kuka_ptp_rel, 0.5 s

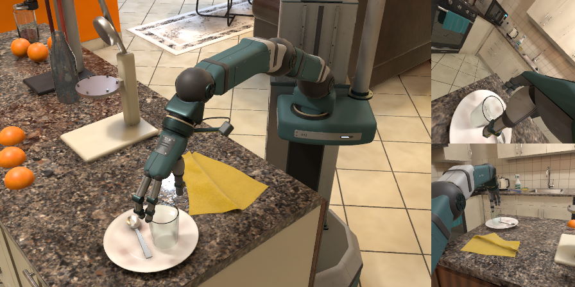R joints 29 51 34 52 0, 742 -363 121, 9 -5 -99, 87 -48 10, 90, tips 15 -6 125, 22 99 126, 4 99 125. Torso joints 492. Camera 1475 -203 758, -83 -7 -56, -8 100 0

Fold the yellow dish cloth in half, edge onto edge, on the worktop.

PTP_REL {A1 0.00, A2 -0.16, A3 0.26, A4 -0.12, A5 0.00}
GRIP(74.4)
SET_thumb({thumb_x -0.1, thumb_y -5.3, thumb_z -1.0})
SET_index({index_x -5.1, index_y 5.4, index_z -1.0})
SET_middle({middle_x 1.0, middle_y -50.4, middle_z -28.2})
